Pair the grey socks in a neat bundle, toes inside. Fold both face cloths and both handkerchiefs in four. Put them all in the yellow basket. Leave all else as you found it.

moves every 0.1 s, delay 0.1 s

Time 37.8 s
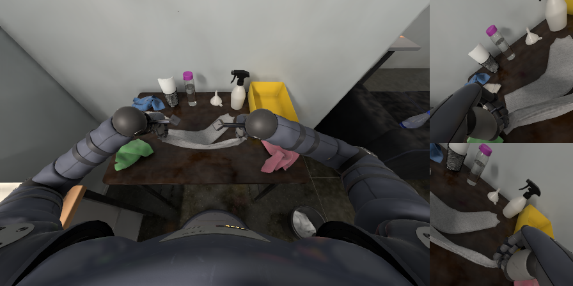C557 R525612336501600499499501600000t513549621i522553625m503557626r488550622l472552610e600590295 L451612337500600499508499400000t516457623i521442626m504443625r488448622l472446609e388595276 E500557

R498489519501495501500t504510496 L498489508t501486494
R499493512500497500500 L498493505
R499497505
L500500501
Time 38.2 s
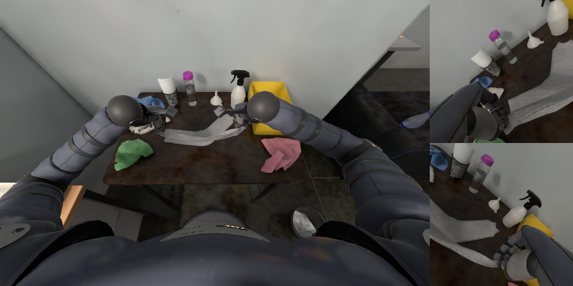C557 R524608341500600499493501600000t513549621i522553625m503558626r488550622l472552610e600587298 L450609339500600499507499400000t516457623i520442626m504443625r488448622l472446609e388593278 E500557

hold
hold
hold
hold
hold
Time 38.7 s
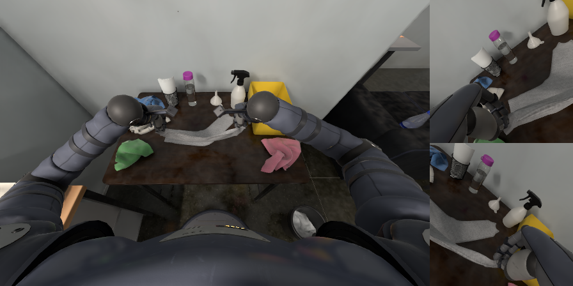C557 R524608341500600500494500600000t513549621i522553625m503558626r488550622l472552610e600587298 L450609339500600499507499400000t516457623i520442626m504443625r488448622l472446609e388593278 E500557

hold
hold
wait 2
R500501501496500500500 L499501500496500500500
R499502502491500500500 L499503500491500499500
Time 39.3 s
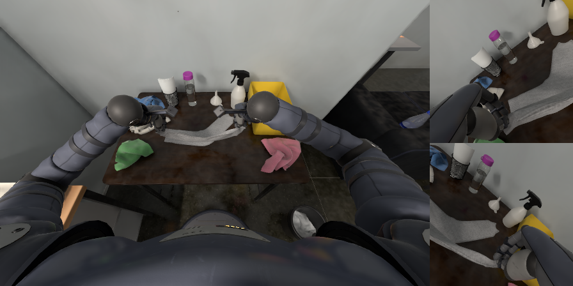C557 R524608341500600499494501600000t513549621i522553625m503558626r488550622l472552610e599587298 L450609339500600498507498400000t516457623i520442626m504443625r488448622l472446609e388593278 E500557

R499504503488499499500 L498505501488500499500
R499506504486499499500 L498507502486500499500
R498507504485499499500 L498508501485500499500t501485494e503492511
R498508504485499499500 L498509501486500499500e498487510
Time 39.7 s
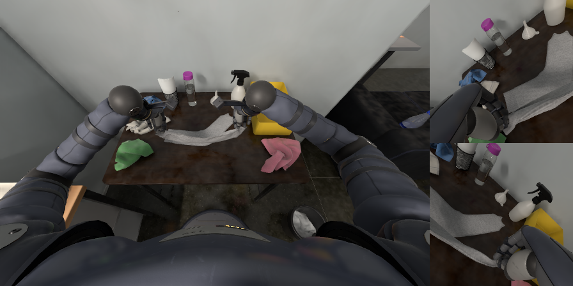C557 R524610342501598479493521598000t513549621i522553625m503558626r488550622l472552610e595586301 L449612339501598479507479403000t516458623i520442626m504443625r488448622l472447609e390592283 E500557

R498508504488499499500 L497511501488500499500e498490507
R498508505492498499500 L497512501491500499500m500505498r500501500e498494504
R498508506496498500500 L497512501i500513495l500501500e497496500
R498509508499498500500 L497512502499500500500e496497498
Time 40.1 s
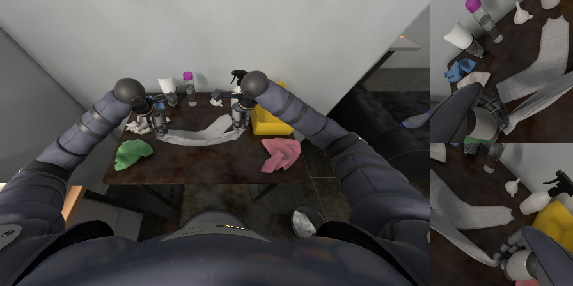C557 R523614344503593464491536593000t513549621i522553625m503558626r488550622l472552610e592586303 L448617339503593463507463407000t516458623i520442626m504443625r488449622l472447609e389588284 E500557

R498509514502497500500 L497514505500501500500
R498509520504497500500 L497515510502501500500
R497510525505496501500 L498517513503501500500
R497510528506496501500 L498517514503501500500
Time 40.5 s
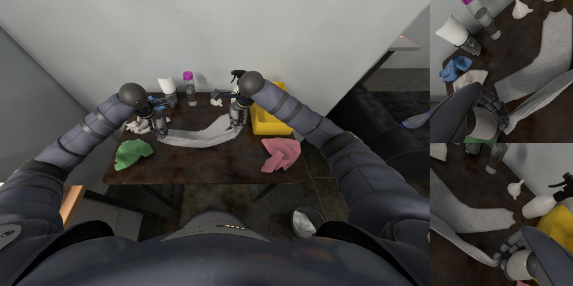C557 R522618351505594467487534593000t513549621i522553625m503558626r488550622l472552610e590586304 L447623342502593464506464407000t517458623i522443626m504443625r488449622l472447609e389589284 E500557

R498510528506496501500 L498517514504500500500
R497511526506495501500 L498516513504500500500
R497512523506495502500 L497514511504501501500e504508496
R498513522507496502500 L497513510505501501500
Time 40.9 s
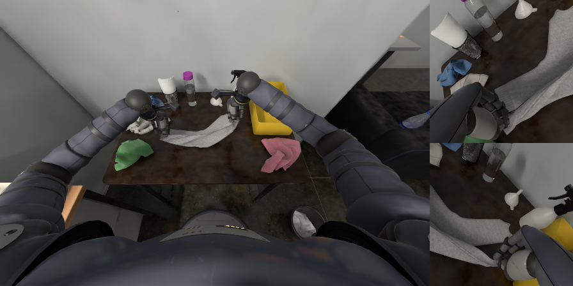C557 R521623363505597475479526594000t513549621i522553625m503558626r488550622l472552610e587586305 L446630348502595469505469405000t517458623i522442626m504443625r488449622l472447609e391592283 E500557

R497514521507496502500 L499513509505501500500
R497514520507496502500 L499512509506500500500
R497514519507496502500 L498511508506500500500
R498513517506496501500 L498509507505501500500
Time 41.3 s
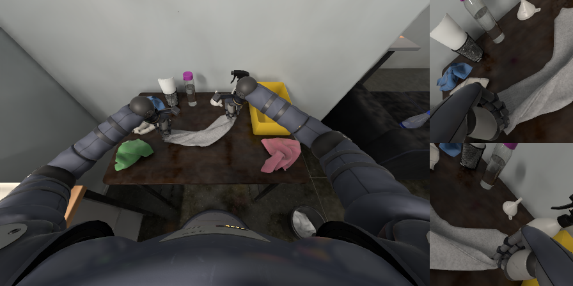C557 R519630373504599485472516595000t513549621i522553625m503558626r488550622l472552610e585589305 L445636353501597477504477403000t517458623i522442626m504443625r488449622l472447609e391595281 E500557

R498510513505497501500 L499507505504501500500
R498508509504498501500 L499505503504500500500
R499505504503499501500 L499503502
hold
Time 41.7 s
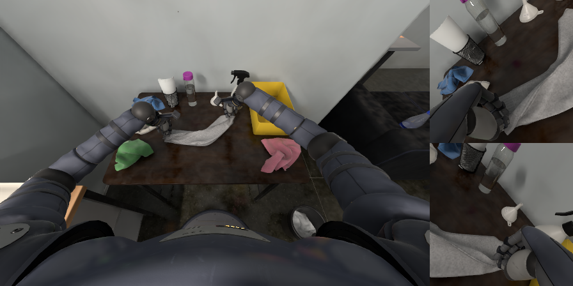C557 R518634378503600491468510594000t513549621i522553625m503558626r488550622l472552610e583590305 L444639355501598482503482402000t517458623i522442626m504443625r488449622l472447609e391595279 E500557

hold
hold
R500502503501499501500 L500501501501500500500
R499504505503498501500 L499502502502500500500
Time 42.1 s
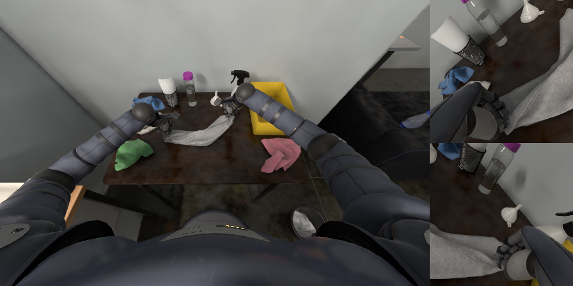C557 R518634379502600493468508594000t513549621i522553625m503558626r488550622l472552610e584590304 L444639355501599483503483402000t517458623i522442626m504443625r488449622l472447609e391596279 E500557

R499506507505498502500 L499504503504501501500
R499508510506498503500 L498506504505501501500
R499511511507498503500 L498507504505501500500
R498512511508498503500 L497506506505500500500
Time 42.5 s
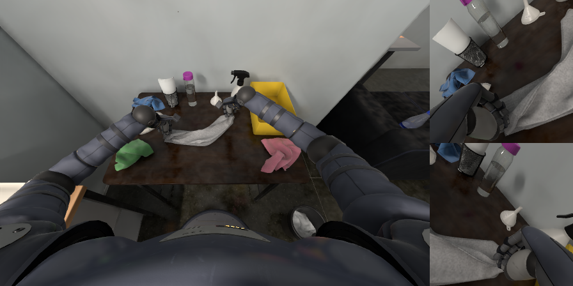C557 R518637383499600500465500594000t513549621i522553625m503558626r488550622l472552610e584593303 L444642357500599489502489401000t517457623i522442626m503443625r488449622l472447609e390597277 E500557

R498511512508498503500 L497506507505500500500m501506498
R499511512508499503500 L498507507505501500500
R499512511508500503500 L498507507504502500500
R499511509507500502500e498505498 L498505507504501500500
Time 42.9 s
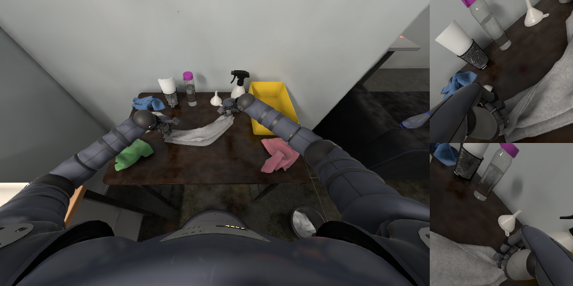C557 R517643389495599512463487592000t513549621i522553625m503558626r488550622l472552610e582596301 L443645360500600496501496400000t517458623i522442626m504444625r488449622l472447609e390598276 E500557

R499508507505500502500 L498504506503501500500
R500505506504500502500 L499503504502501500500
R500504503 L500502502
hold
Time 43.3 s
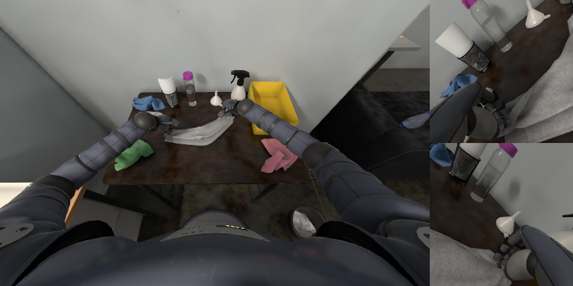C557 R516646392492598519463480591000t513549621i522553625m503558626r488550622l472552610e582597300 L442646363500600500499500400000t517458623i522442626m504444626r488449622l472447609e391598276 E500557

L500500500
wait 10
R500499500t503506497i499494497m501494497r500501500l500501500 Lt500489495i499510496m500504497r500498500l500498500
R500498500500501500500t502495501i499501500m501499499r499507500l500505500 L500499501t499500499i499503498m500499499r500493500l500493500
R500498500t502488503i500504501m501501500r500508500 L500498501t498507501i499499499m500497500r500492500l500493500
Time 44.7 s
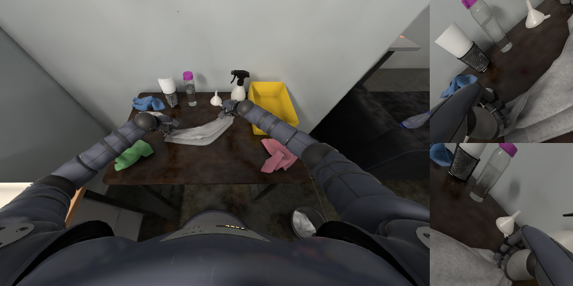C557 R516646392492598519463480591000t513549621i522553624m503557626r488551622l472553610e582597300 L442646363500600500500500400000t517458623i522442626m504444625r488448622l472446609e391598276 E500557

R500497499t502478503i499514501m501510499r500512500l500513500 L500497501t498516502i500490500m500489501r500485500l501489500
R500495499501500500500t503486503i499507501m500503500r500505500l500506500 L500496500t499512502i500494501m500495501r500494500l500493500
R501491500t501486501i499511500m500509500r500510500l501509500 L499492500t500514501i500489501m500490500r500490500l500491500
R501487499t500497500i500502500m500502500r500504500l500505500 L499487500t500503500i500498500m500498500r500498500l500496500
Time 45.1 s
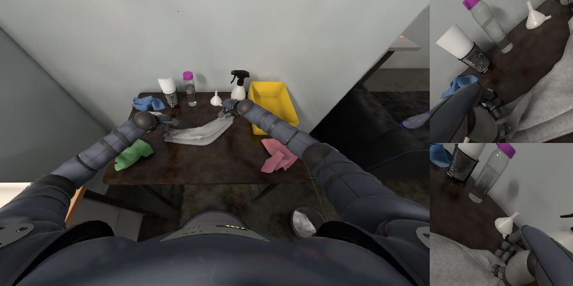C557 R516644392492598520464479591017t515531624i521563626m504564625r488562622l472563610e582597300 L442645363500600500499500400019t515470625i521436625m504436626r488436622l473436609e391598276 E500557

R502480498t499491500i500510500m500510500r500511500l500512500 L499480500t500508500i500491500m500491500r500490500l500489500
R504476496499500499500t499492500m500508500r500509500l500510500 L498475499t500506500m500493500
R507473493498499499500t500493500 L496474495500502500500
R511473489496498499500l500503499 L495475491500504500500
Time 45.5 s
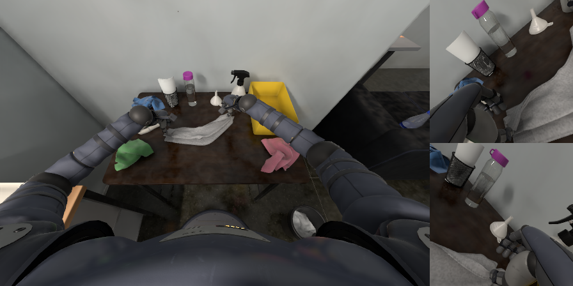C557 R518635391493598519464480591037t515521625i521573626m504573625r487573622l473575610e587593301 L441635363500600500499500400037t515479625i521427626m504427626r488427622l472425609e388594277 E500557

R514473485495498498500 L494476487500506500500r500499500
R516474482494497497500 L494477485500507500500
R514478484494497498500 L495482486500507500500
R511484488495498498500 L496487489499505499500
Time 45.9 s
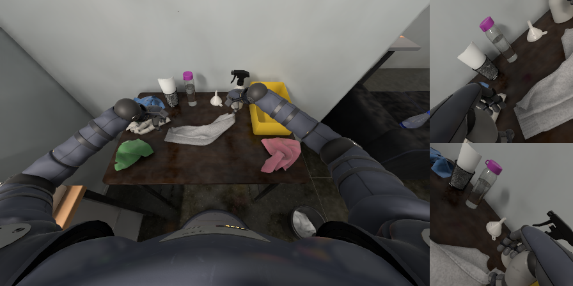C557 R523624385495599513460486591040t515520625i521574626m504574625r487575622l472577609e593589300 L439626358500600501491500400040t515481625i521426626m504425626r487425622l472424609e383589274 E500557

R506492494 L498493495499503499500
R502497498 L499498499
hold
hold
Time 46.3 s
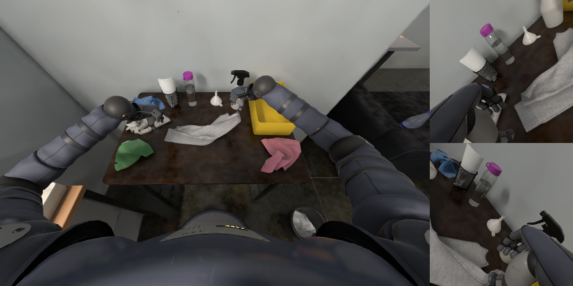C557 R526620381497600509459491591040t515520625i521574626m504574625r487575622l472577609e596587300 L438623355500600500486500401040t515481625i521426626m504425626r487425622l472424609e380587272 E500557

hold
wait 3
L504503503499502501500
L508507507498504501500t500498500i500502500m500501500r500503500l500502500
L511511511497505501500t500494499i500504499m500502499
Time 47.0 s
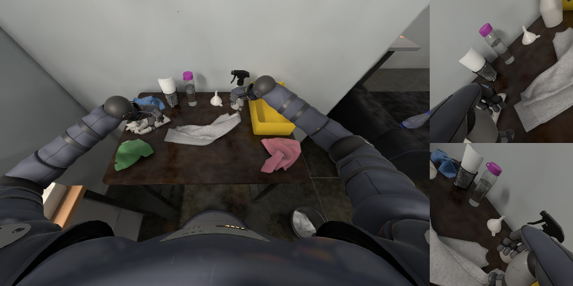C557 R526620381497600508459491591040t515520625i521574626m504574625r487575622l472577609e596587300 L438623356500600499485499401040t515481625i521426626m504425626r487425622l472424609e381587273 E500557

L512514513497507501500t500496500i500505500m500504500r500503500l500503500
L512517512497508501500t500496499i500503499m500502499r500503500l500503500
L512519512497507500500t501492498i500505499m500503499r500505500l500506500
L511521510498506500500t500499500i500501500m500502500e511504511
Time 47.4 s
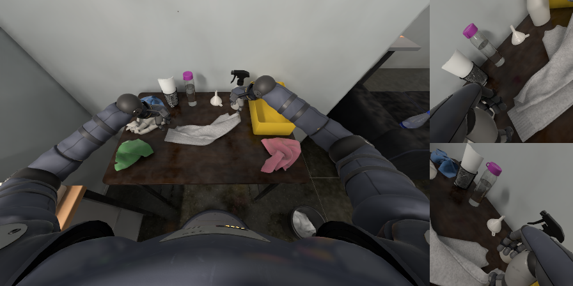C557 R526620381497600508459491591040t515520625i521574626m504574625r487575622l472577609e596586300 L443629361498600494475494403032t515476624i521431625m504429625r488429622l472427609e386590279 E500557

L509522508499506501500t500496499i500503500
R500500500 L506521506500506500500t499501501i500501501m500501501
L504520504500505500500t500499500i500501500
L502517503500503500500t501491498i500505499m500503499
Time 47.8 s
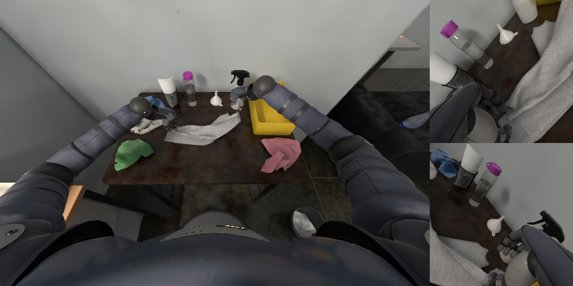C557 R526620381497600508459491591040t515520625i521574626m504574625r487575622l472577609e596586300 L447639364497600492466491406025t515472623i521434625m504430625r488433622l472431609e391592282 E500557

L502513501500502500500t500499500i500502500m500501500
L501507500t500494499i500504499m500502499
Lt499505502i500497501m500501501
hold
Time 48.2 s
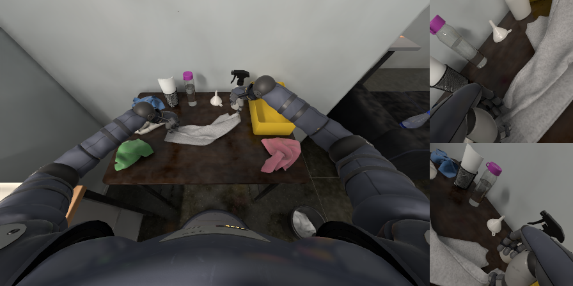C557 R526620381497600508459491591040t515520625i521574626m504574625r487575622l472577609e596587300 L448645365496600492462491408019t516468623i521437625m504432625r488433622l472431609e392594283 E500557

hold
Li500499500
Lt500501500
L500500500502500499500
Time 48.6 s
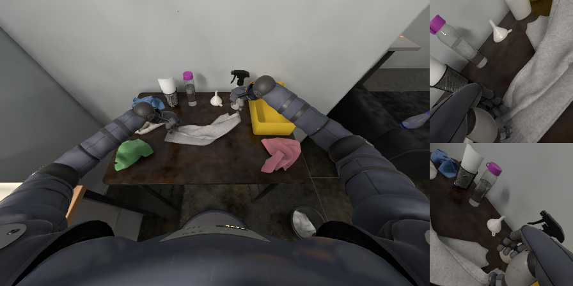C557 R526620381497600508459491591040t515520625i521574626m504574625r487575622l472577609e596587300 L448645365496600492462491408023t515472625i521434626m504433626r488433622l472431609e392594283 E500557

L500501499503500499500
L499502499505500498500
L500502499506500497500
L500503499507500497500
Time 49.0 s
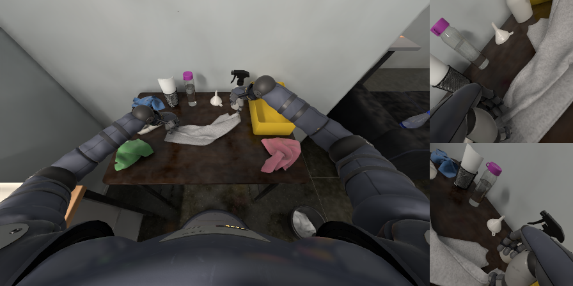C557 R526620381497600508459491591040t515520625i521574626m504574625r487575622l472577609e596587300 L448646365499600499462499407024t515473625i521434625m504433626r488433622l472431609e391595279 E500557

L500503500508500497500
L500503499507500497500
L500503499506500497500
L500502499505500498500
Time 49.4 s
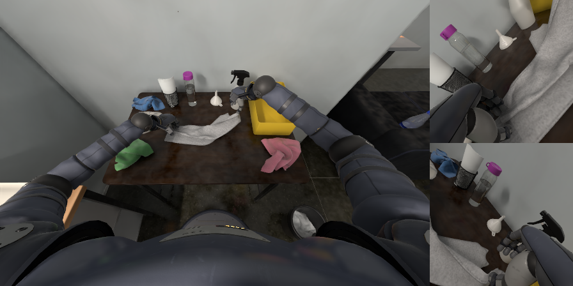C557 R526620381497600508459491591040t515520625i521574626m504574625r487575622l472577609e596586300 L448647365503600508462509408024t515473625i521434625m504433626r488433622l472431609e389597275 E500557

L500502499504500499500
hold
hold
hold
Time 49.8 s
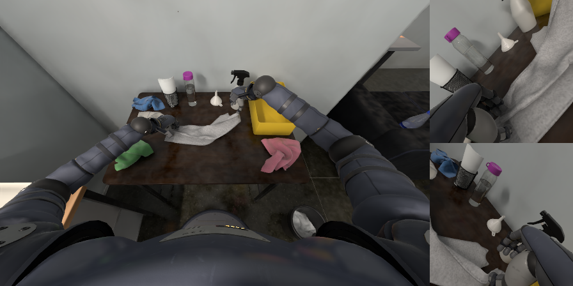C557 R526620381497600508459491591040t515520625i521574626m504574625r487575622l472577609e596587300 L448647365505599513463514408024t515473625i521434625m504433626r488433622l472431609e388598273 E500557

hold
Lt500497499i500502499m500502499r500507500l500506500
L501500501t501492498i500504499m500503499
L501500502t500495500i500504500m500506500r500505500
L501500502r500504500l501504500
Lt500499501i500503501m500505500
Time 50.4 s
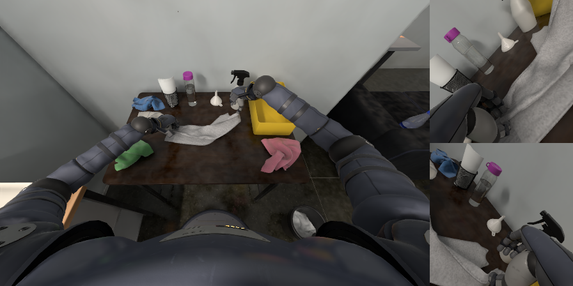C557 R526620381497600508459491591040t515520625i521574626m504574625r487575622l472577609e596586300 L448647366505599513463514408014t515467624i521438625m504438626r487440622l472438609e389598273 E500557

L501500501t500497500i500504500m500506499r500505500l500505500
L501500502t500496500i500505500m500505500r500506500l500505500
Lt500496500i500506500m500505500l500505500
Lt500496500i500505500m500504500r500506500l500505500
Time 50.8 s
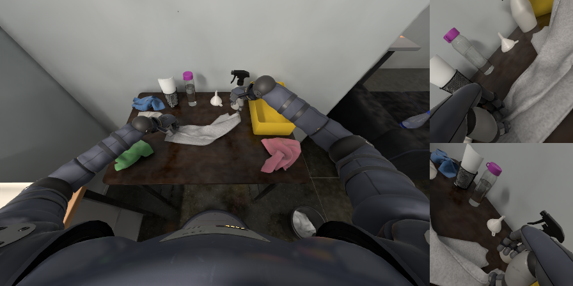C557 R526620381497600508459491591040t515520625i521574626m504574625r487575622l472577609e596586300 L449648367505599513463514408005t515464624i521443626m504444625r487446622l472444609e389598274 E500557

Lt500496500i500506500m500505500r500506500l500505500
Lt500496500i500506500m500505500r500506500l500505500
Lt500495500i500506499m500505500l500504500
Lt500494500i500507498m500505500
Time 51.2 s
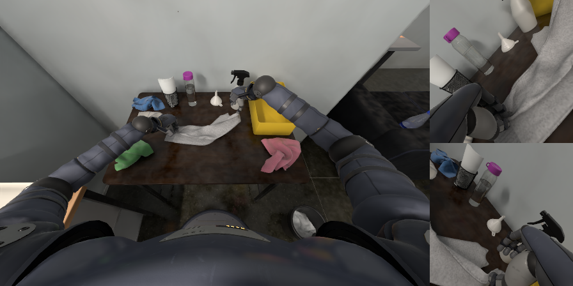C557 R526620381497600508459491591040t515520625i521574626m504574625r487575622l472577609e596586300 L449647367505599513463514408000t515462625i521447626m504449626r487452622l472449609e389598274 E500557

Lt500492499
Lt500493498i499505499m500502499
Lt501486495i499508497m500504497
Lt502481493i498511496m501506497
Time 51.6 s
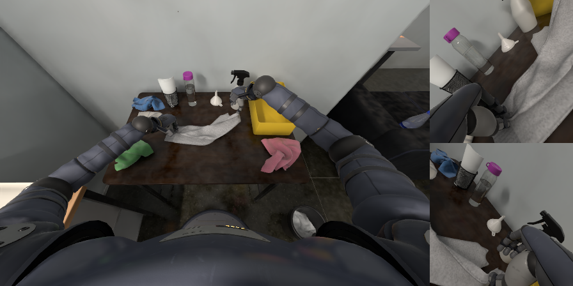C557 R526620381497600508459491591040t515520625i521574626m504574625r487575622l472577609e596587300 L449647367505599513463514408000t515461626i521450626m504451626r487453622l472451609e389598274 E500557

L499498500500499499500t502480493m501506497
L499495500
L499493500500499500500
L499492500
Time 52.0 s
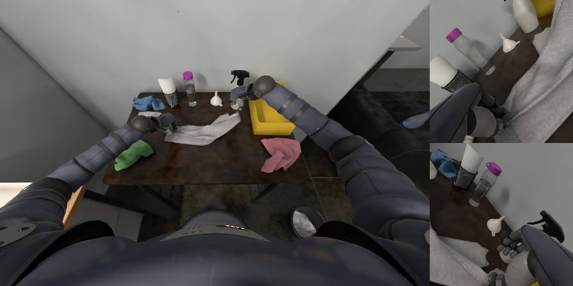C557 R526620381497600508459491591040t515520625i521574626m504574625r487575622l472577609e596587300 L448646367505599513464514408000t514460625i520451625m504451626r487453622l472451609e389598274 E500557

L499492500501498500500
L499493499
L500495499
L500496500
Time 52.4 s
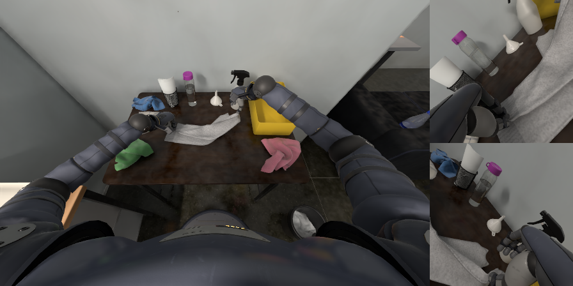C557 R526620381497600508459491591040t515520625i521574626m504574625r487575622l472577609e596587300 L448643366505599514466515407000t514460625i520451625m504451626r487453622l472451609e388597273 E500557

hold
hold
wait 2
R498502501 L498499498499498500500
R495505503t500502500i500498500r500496500l500497500 L496497496499497500500
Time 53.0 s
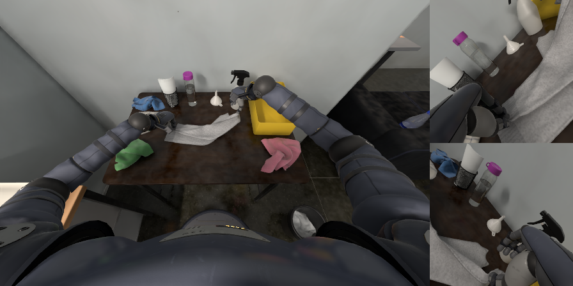C557 R526620381497600508459491591040t515520625i521574626m504574625r487575622l472577609e596586300 L448642366505599514466515407000t514460625i520451625m504451626r487453622l472451609e388597274 E500557

R492508504501499501500t500506499i500496499m500498499r500493500l500493500e495501502 L494496494499496500500
R491510505t500504500i500496500m500496500r500497500l500496500 L492496492498495501500
R491511506502499501500t500504499i500497499m500499499r500496500l500495500 L492496491498495501500
R490513507502499501500t500509498i500495499m500498499r500497500 L493497491498495501500
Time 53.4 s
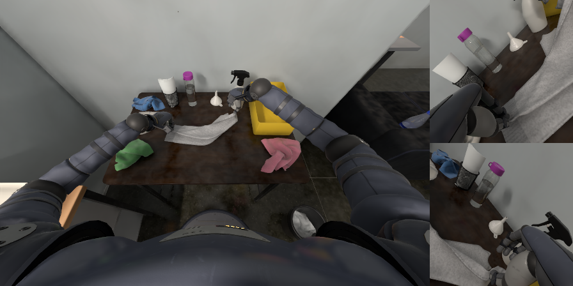C557 R523624383496599509458490590033t515524624i521571625m504572625r487570622l472571609e594587301 L445641364504599512471512405000t514460625i520451625m504451626r487453622l472451609e387597272 E500557

R491514508502499501500t499500500i500499500m500500501 L493498492497495501500
R492514509502499501500t500505499i500497500m500498500r500497500l500498500 L493499492497495500500
R493513509502499501500t500497501i500500501m500498501r500501500l500501500 L494500492498495500500
R494513508502500501500t500501500i500499500m500499500r500498500l500498500 L495501492498496501500
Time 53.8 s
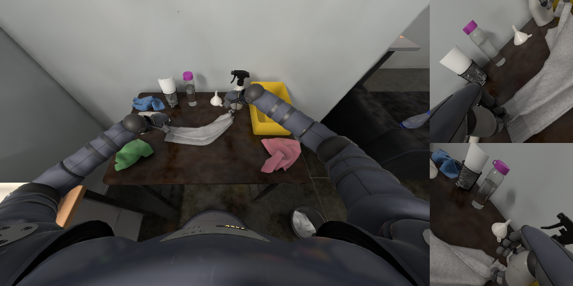C557 R519630387494599512456487589026t515528623i521567625m504571625r487566622l472568609e588590302 L442640360502600508480508402000t514460625i520451625m504451626r487453622l472451609e384596269 E500557

R494514508502499501500t501508498i500496499m500497499r500498500 L496501493497496501500
R494514510502499501500t500502501i500496500m500495500r500497500l500497500 L496503493497496500500
R494513511502499501500 L497505493497496500500
R495513510502499501500t499498502m500496501 L497506493497496501500
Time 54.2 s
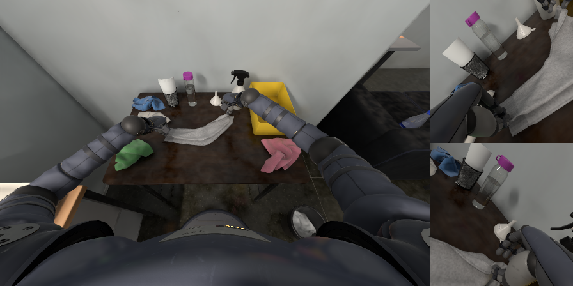C557 R516637391492599514455484588018t516532623i521564625m504567625r487564622l472566609e583592303 L440641356501600504486505401000t514460625i520451625m504451626r487453622l472451609e384596267 E500557

R496513510502499501500t500503500i500498500m500499500r500496500l500496500 L498506494498497501500
R498512509502499501500t499500500i501500500m500498500r500500499l501500500 L498506495498498500500
R498509508502499501500t500499500m500499500r500501500 L499506496498498500500
R499507506i500501500r500502500 L499505497
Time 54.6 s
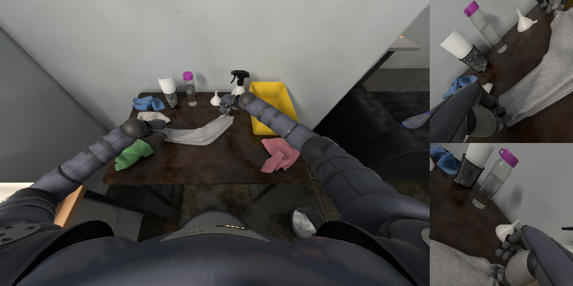C557 R514642396490598517454481587017t515532624i521563625m504564625r487562621l472564609e579593304 L439644354501600501490501400000t514460625i520451625m504451626r487453622l472451609e384597267 E500557

R500503503501500500500l500501500 L500503499499499500500
hold
L500499500
hold
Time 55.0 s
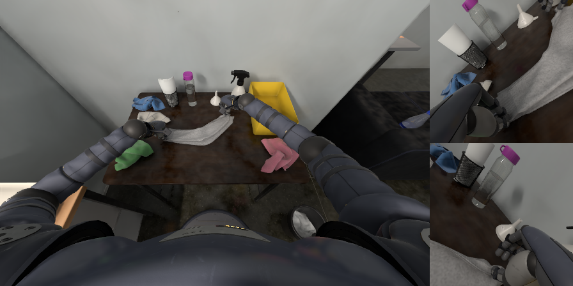C557 R514643397490598518454480586018t515530625i521563625m504563625r487564621l473566609e578594304 L439645353500600500492500400000t514460625i520451625m504451626r487453622l472451609e384597267 E500557

hold
hold
R502500497 L501500499
R504499493 L501499497
R505498491 L502499496
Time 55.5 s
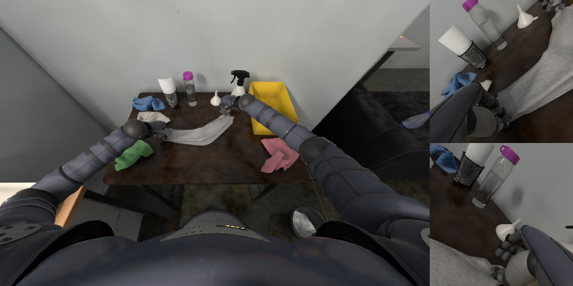C557 R515643396490598518454480586018t515530625i521563625m504563625r487564621l473566609e579594304 L439645353500600500492500400000t514460625i520451625m504451626r487453622l472451609e384597266 E500557

R506498490 L502499497500501501500
R505499491 L502499498
R505500494500501500500 L501499499
R503501497
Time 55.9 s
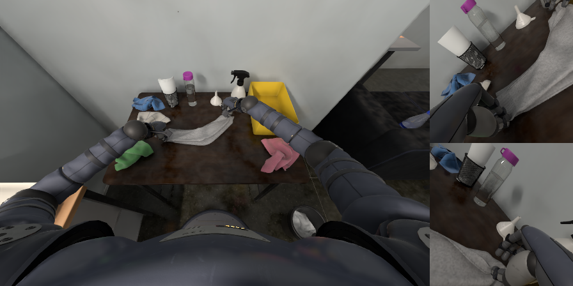C557 R517643392490598518455479587018t515530625i521563625m504563625r487564621l473566609e584595300 L439644352500600500491500400000t514460625i520451625m504451626r487453622l472451609e384597266 E500557

R501503500 L500502500
R500505503 L500505502
R499507505 L499506504
R498507505 L499505504
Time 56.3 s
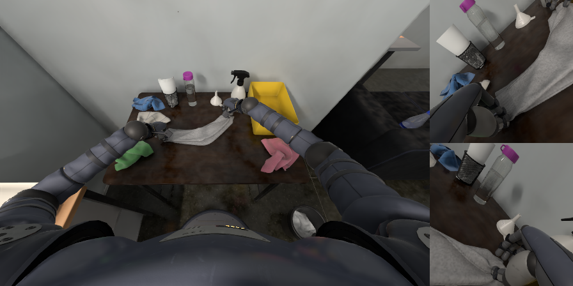C557 R517645393490598518455480587018t515530625i521563625m504563625r487564621l473566609e583596301 L439646352500600500491499400000t514460625i520451625m504451626r487453622l472451609e385598266 E500557

R499506505 L499504503
R500503503 L500503502501500500500
hold
Rt499500500 L500500500
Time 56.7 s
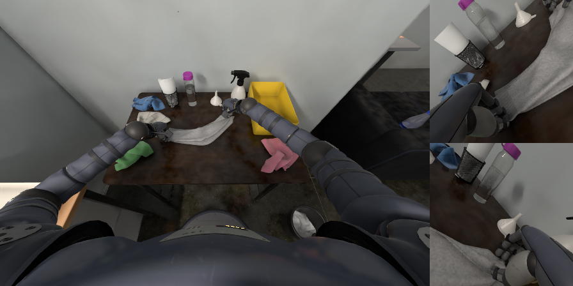C557 R517646394490598518455480587018t515530625i521563625m504563625r487564621l473566609e581596301 L439647353500600500491500400000t514460625i520451625m504451626r487453622l472451609e385598267 E500557

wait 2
Lt502487495i500505498m500502498r500497500l500498500
Lt501494498i500500499m500499499r500495500l500496500
Lt501507499i500488501m500487500r500488500l500486501
L499499500t501500499i500492501m500496499r500495500l500495500
Rt499501499 Lt500510499i501486499m500489499r500489500l500493500
